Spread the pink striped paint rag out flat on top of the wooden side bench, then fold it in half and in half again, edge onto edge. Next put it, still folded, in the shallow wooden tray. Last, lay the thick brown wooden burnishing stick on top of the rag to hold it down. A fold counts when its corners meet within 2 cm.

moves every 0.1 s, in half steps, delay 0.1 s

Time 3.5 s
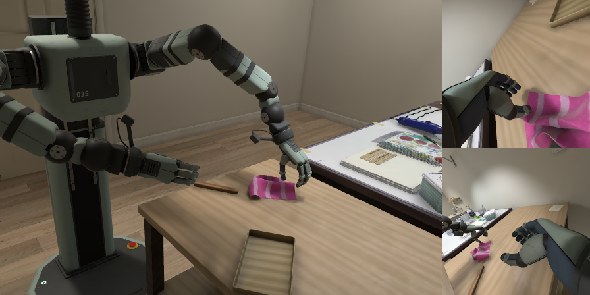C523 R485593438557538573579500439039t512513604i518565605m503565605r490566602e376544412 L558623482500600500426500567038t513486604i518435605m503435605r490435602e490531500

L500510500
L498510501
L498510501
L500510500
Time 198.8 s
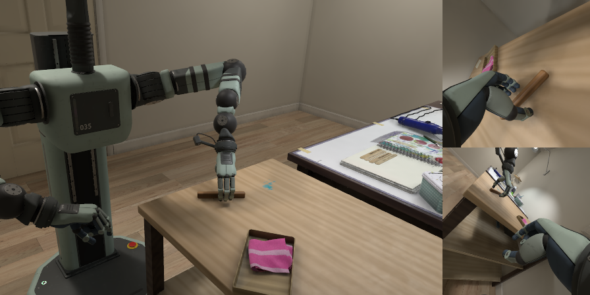C523 R439628416541591511587458524016t513520604i513559605m505537562r492533555e333572415 L507633476500600500491500600049t513492605i517430605m504430605r489429602e514563566

L498502501
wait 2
Lt500498500i500502500m500502500r500503500
Lt500495500i500505500m500505500r500505500
Li500505500r500505500
Lt500495500i500505500m500505500r500505500
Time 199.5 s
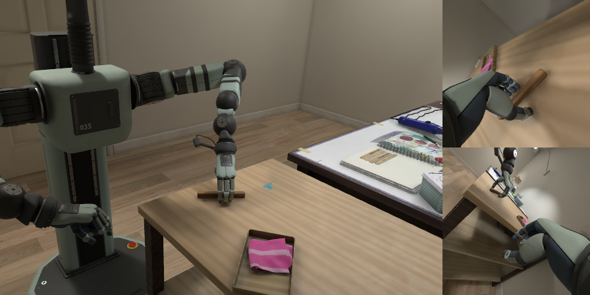C523 R439628416541591511587458524016t513520604i513559605m505537562r492533555e333572415 L506633476500600500491500600045t513490605i517432605m504432605r489432602e514563566

Lt500496500i500505500m500505500r500505500
Lt500496500i500505500m500505500r500505500
Lt500496500i500505500m500505500r500505500
Lt500496500i500505500m500505500r500505500
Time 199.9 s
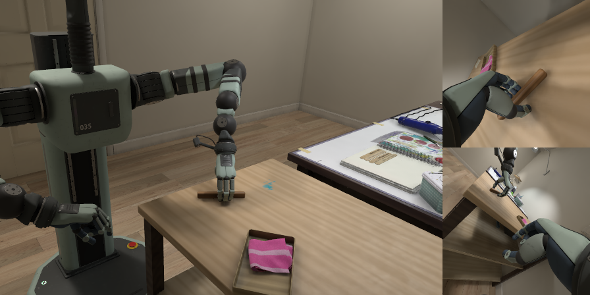C523 R439628416541591511587458524016t513520604i513559605m505537562r492533555e333572415 L506633476500600500491500600035t513485605i517438605m504438605r489437602e514563566

Lt500496500i500505500m500505500r500505500
Lt500495500i500505500m500505500r500505500
Lt500495500i500505500m500505500r500505500
Lt500495500i500505500m500505500r500505500
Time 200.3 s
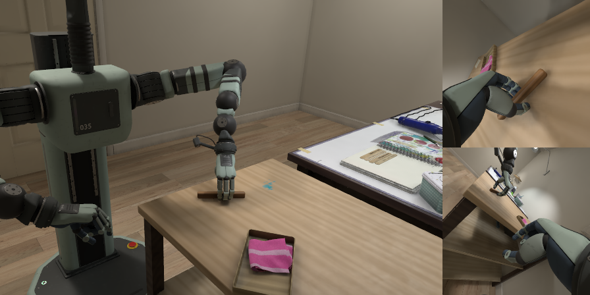C523 R439628416541591511587458524016t513520604i513559605m505537562r492533555e333572415 L506633476500600500491500600023t513480605i517445605m504444605r489444602e514563566

Lt500495500i500505500m500505500r500505500
Lt500495500i500505500m500505500r500505500
Lt500495500i500505500m500505500r500505500
Lt500497499i500502499m500501499r500506500
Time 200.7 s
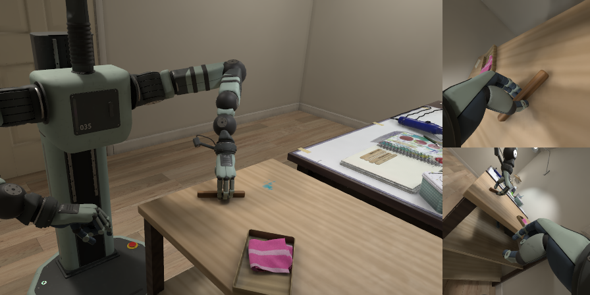C523 R439628416541591511587458524016t513520604i513559605m505537562r492533555e333572415 L506633476500600500491500600012t513475605i517450606m504450606r489450602e514563566

Lt501485495i500507497m500503498r500502499
Lt503473488i499512494m500506496r501504498
Lt503469485i499517492m500508496r501504498
Lr501503499
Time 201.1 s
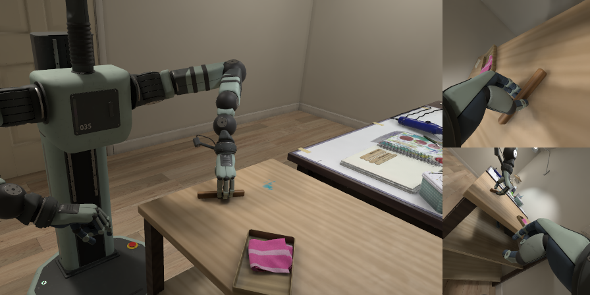C523 R439628416541591511587458524016t513520604i513559605m505537562r492533555e333572415 L506633476500600500491500600009t514473604i517451605m503452605r489453602e514563566

Lt502472487i501519492
Lt501473487i502520491
hold
L499490503
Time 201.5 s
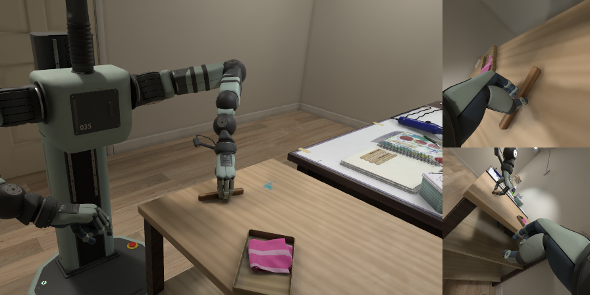C523 R439628416541591511587458524016t513520604i513559605m505537562r492533555e333572415 L506633476500600500491500600007t515471604i515450605m503452605r490454602e514563566

L498466501
L501440497i496518492r500504498
L504424486500498500500
L506426471499492498500
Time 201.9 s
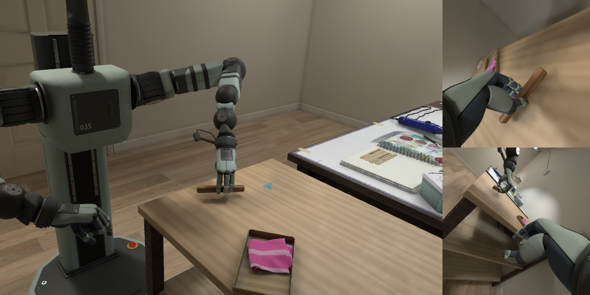C523 R439628416541591511587458524016t513520604i513559605m505537562r492533555e333572415 L507627476500600500491500600008t515472604i521452605m503452605r490453602e513561567

L510448453498480497500e499470450
L515470438497468495500
L520488426495462496500
L521494421494462494500
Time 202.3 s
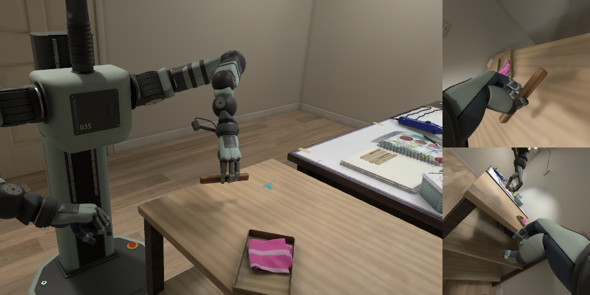C523 R439628416541591511587458524016t513520604i513559605m505537562r492533555e333572415 L509616467502600499477502597008t515472604i521452605m503452605r489453602e512554558

L522496418494462494500
L522496418494462494500t499471486i495518491
L522496418494462494500
L521498421496462493500
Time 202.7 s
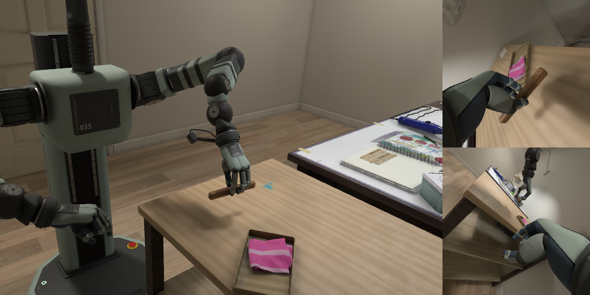C523 R439629415541591511587458524016t513520604i513559605m505537562r492533555e333572415 L513615451506600497454506589008t515472604i521452605m503452605r489453602e509549537

L522496418496462493500
L522496418494464494500e450518395
L522496418494464494500
L522498422494464494500
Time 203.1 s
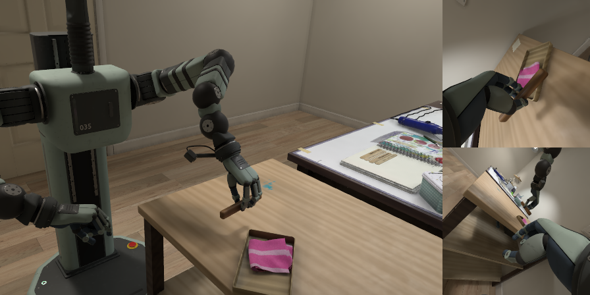C523 R439629415541591511587458524016t513520604i513559605m505537562r492533555e333572415 L519614431511599496429511570008t514473604i521452605m503452605r489452602e500549515

L522500434496466493500
L522506446497470495500
L520508458497478495500
L518508476498490497500t501471486i495518491
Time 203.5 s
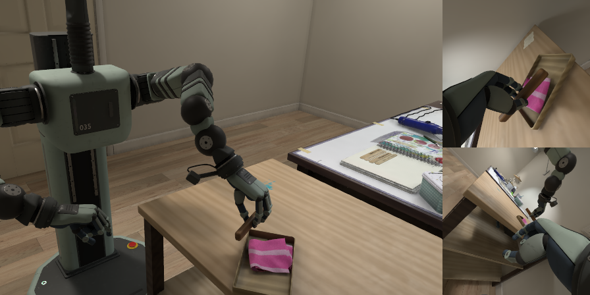C523 R439629415541591511587458524016t513520604i513559605m505537562r492533555e333572415 L524615416515599496415515550008t514473604i521453605m503452605r489452602e484557494

L518510487499496498500
L518514492497498499500e459546469
L517518490497498499500e454552473
L518514487e461556476
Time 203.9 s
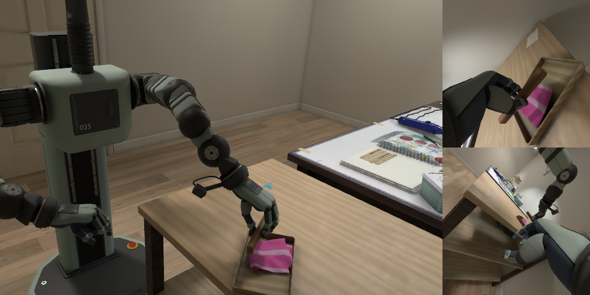C523 R439628415541591511587458524016t513520604i513559605m505537562r492533555e333572415 L527618411516599496412516545008t514473604i518452605m503452605r489453602e474566486

L517514486e478558485
L519518489499502498500e496544498
L515516498e508514502
L508510507500500500500e506500503
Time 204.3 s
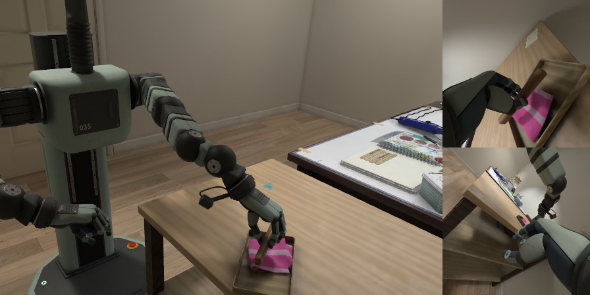C523 R439629415541591511587457524016t513520604i513559605m505537562r492533555e333572415 L531621407517598496412517545008t514473604i518452605m503452604r489453602e469576483

hold
hold
hold
hold
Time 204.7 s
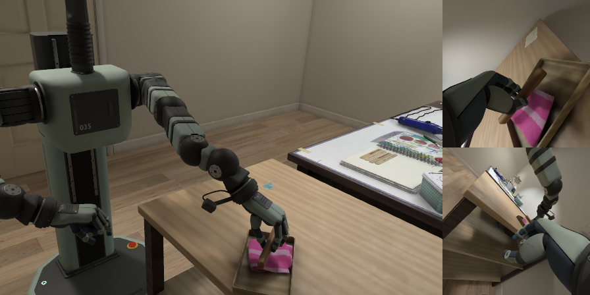C523 R439628415541591511587457524016t513520604i513559605m505537562r492533555e333572415 L532623407517598496412517545008t514473604i518452605m503452604r489453602e470576484

L501500509500498500500
L501504509500494500500
L501508509500492500500
L501508509500490500500
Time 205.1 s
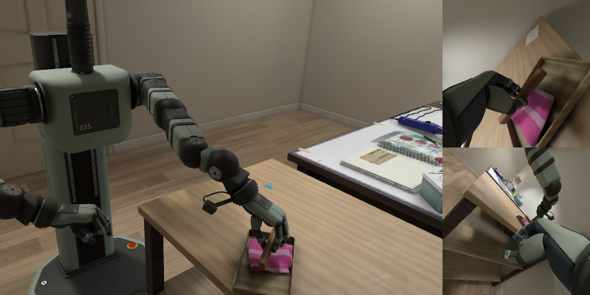C523 R439629415541591511587458524016t513520604i513559605m505537562r492533555e333572415 L533624407517598496411517542008t514473604i518452605m503452604r489453602e469577483

L499508510500490500500
L499508510500492500500
L498510508500494500500t500471486m501507497
L498510508
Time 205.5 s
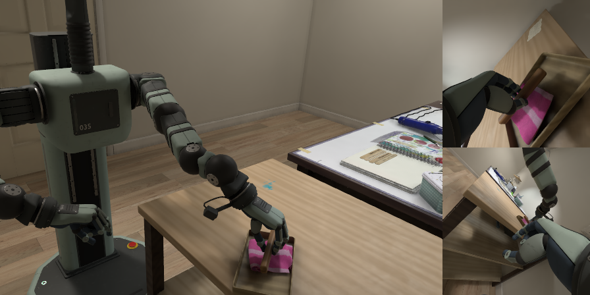C523 R439629415541591511587458524016t513520604i513559605m505537562r492533555e333572415 L533626408517598498408517536008t514473604i518452605m503452604r489453602e469581483

L500510507
L500510507
L500510507
L499510505
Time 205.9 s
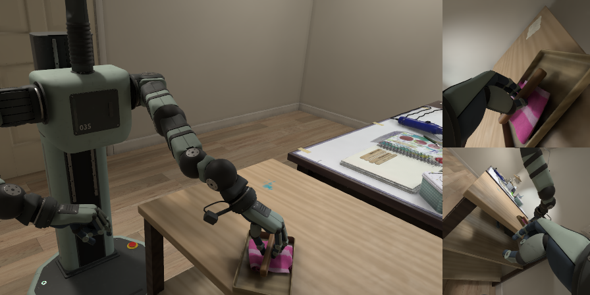C523 R439629415541591511587458524016t513520604i513559605m505537562r492533555e333572415 L533628408517598498408517536008t513473604i518452605m503452605r489453602e469582483

L499510505
L499508505t503470485i499518492m500509496r501503499
L498508508
hold
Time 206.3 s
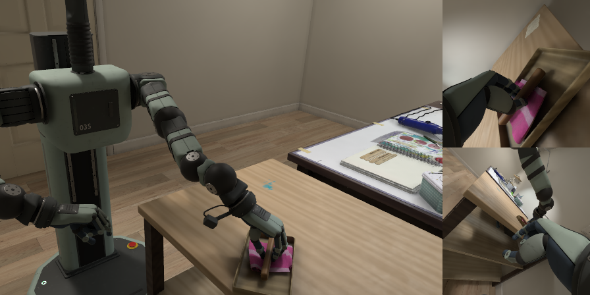C523 R439628415541591511587458524016t513520604i513559605m505537562r492533555e333572415 L533630408517598498408517536008t513472604i516452605m503452605r489453602e469584484

L499496505
hold
hold
hold
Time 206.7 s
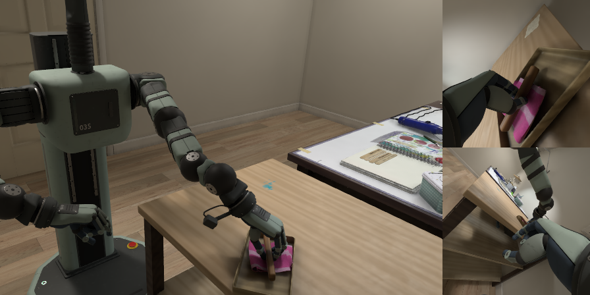C523 R439629415541591511587458524016t513520604i513559605m505537562r492533555e333572415 L533631408517598498408517536006t515470603i513450605m502453605r490455601e469584484

hold
hold
hold
hold
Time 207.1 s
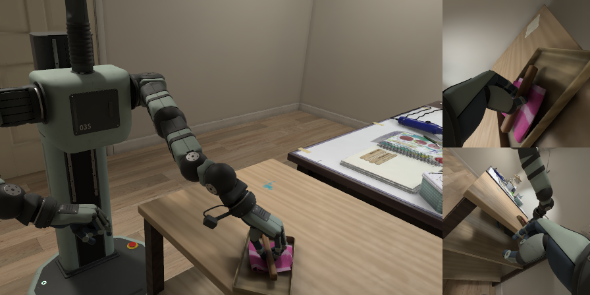C523 R439629415541591511587458524016t513520604i513559605m505537562r492533555e333572415 L533630408517598498408517536006t516470603i513450606m502453605r490456601e469584484

hold
L500496507t500473488r500501500
Lt499482493i504514495m501503498r499496501
L500494507t497499499i504500499m501494500r499490501
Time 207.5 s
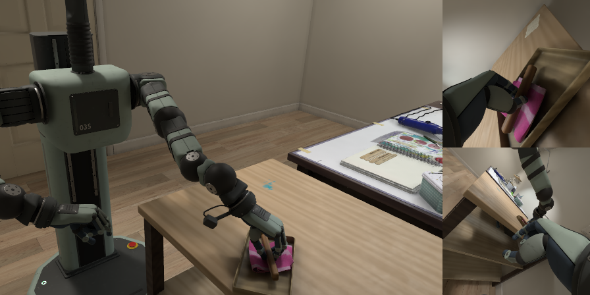C523 R439629415541591511587458524016t513520604i513559605m505537562r492533555e333572415 L533630408517598498408517536006t517469603i513449606m502453605r490456601e469584484

L500494507t496512501i502492500m500488501r500487501
L497492506t496514501i501490499m500488500
L497488506t497514500i501490499m501490500r500491500
L495474507t499506500i501495500m501496500
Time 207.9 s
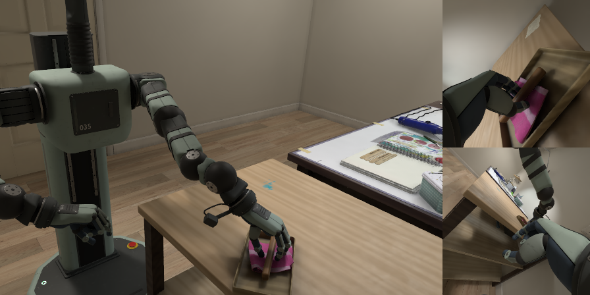C523 R439629415541591511587458524016t513520604i513559605m505537562r492533555e333572415 L533630408517598498408517536023t514478604i516443606m502442605r490444602e469583484

L495458507t500501500i501499500
L493450511
L496452516498498501500
L498462524495498503500
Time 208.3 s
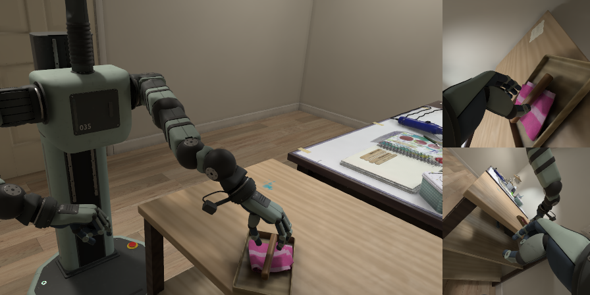C523 R439629415541591511587457524016t513520604i513559605m505537562r492533555e333572415 L532621409517598498408517536033t513483604i518438605m503438605r490438602e468577483

L496474530492498507500
L492478530492500509500
L494478534490500510500
L494476545485500513500
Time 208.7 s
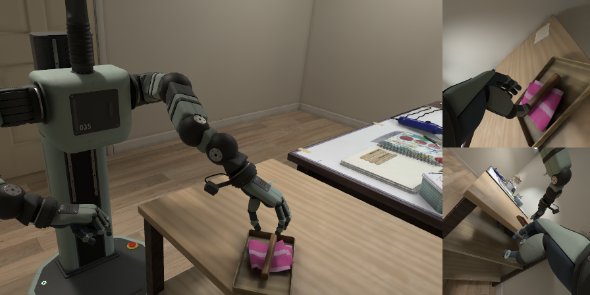C523 R439629415541591511587457524016t513520604i513559605m505537562r492533555e333572415 L531615413512599492407514534032t513483604i518438605m503438605r490438602e472561487

L492476558479502519500
L491474568476502523500
L491476572476502526500
L491478565478502522500
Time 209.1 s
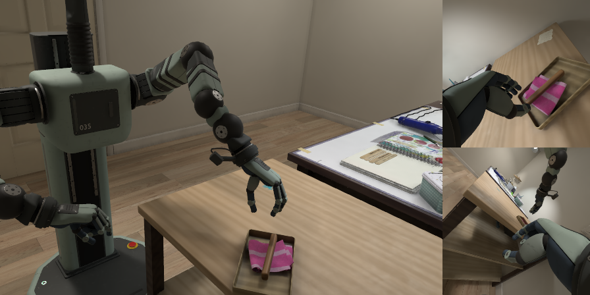C523 R439628415541591511587457524016t513520604i513559605m505537562r492533555e333572415 L529610425499597477406507533032t513483604i518438605m503438605r490438602e485542504

L492484553482500517500
L495490531490500510500
L498496513
hold
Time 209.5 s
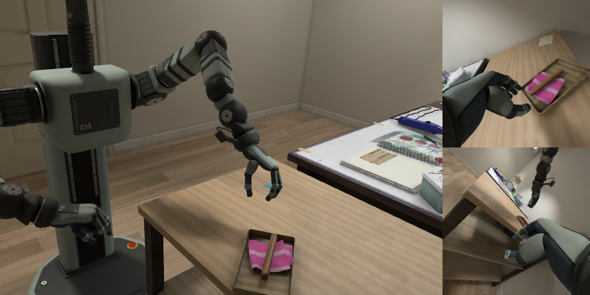C523 R439628416541591511587458524016t513520604i513559605m505537562r492533555e333572415 L528607433490594467406501533032t513483604i518438605m503438605r490438602e494536520

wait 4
L500500504
hold
hold
hold
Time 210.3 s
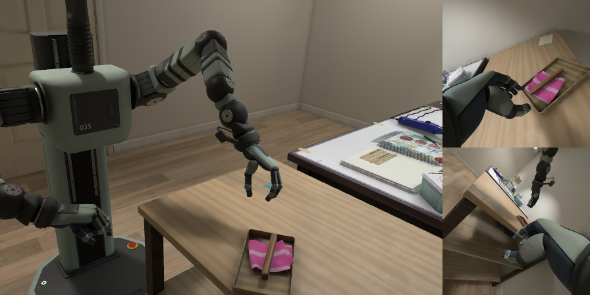C523 R439629415541591511587458524016t513520604i513559605m505537562r492533555e333572415 L528607434489594467406501533032t513483604i518438605m503438605r490438602e495536521

L504508484504498500500
L509520464509496499500
L511530447512494497500
L513536439515494494500
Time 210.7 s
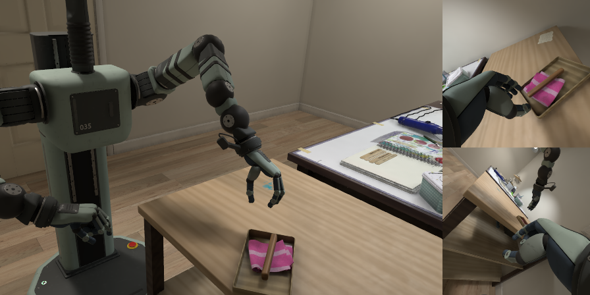C523 R439628415541591511587458524016t513520604i513559605m505537562r492533555e333572415 L529610429490595471405499531032t513483604i518438605m503438605r490438602e493538515

L511536436515494494500
L512536440514494496500
L510528453511494496500e439596420
L506518466507496496500e450592441
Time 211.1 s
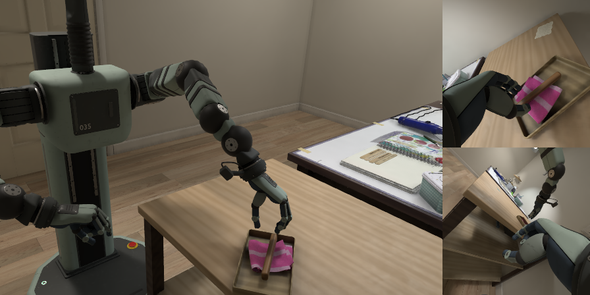C523 R439629415541591511587458524016t513520604i513559605m505537562r492533555e333572415 L532618416493598481404499527032t513483604i518438605m503438605r490438602e483553495

L501504481e469564467
Le489528488
hold
hold
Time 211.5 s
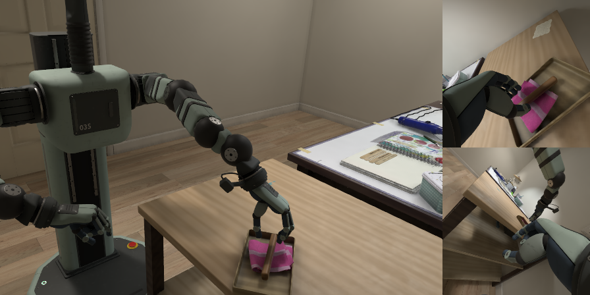C523 R439628415541591511587458524016t513520604i513559605m505537562r492533555e333572415 L533620411495599484403499526032t513483604i518438605m503438605r490438602e476565488

L500498504
hold
L499502503
L501504502
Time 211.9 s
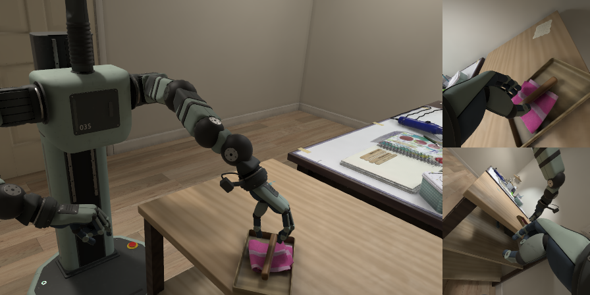C523 R439629415541591511587457524016t513520604i513559605m505537562r492533555e333572415 L533620411495598483403500526032t513483604i518438605m503438605r490438602e476565487

L500506500
L500506500
L500508500
L499508498
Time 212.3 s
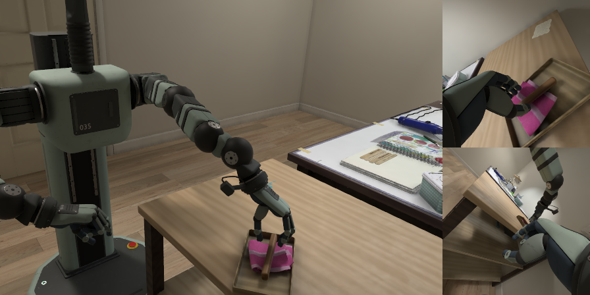C523 R439629415541591511587458524016t513520604i513559605m505537562r492533555e333572415 L533621410495598483403500526032t513483604i518438605m503438605r490438602e475569486

L499506498
L501506497
L502506499
L500508500
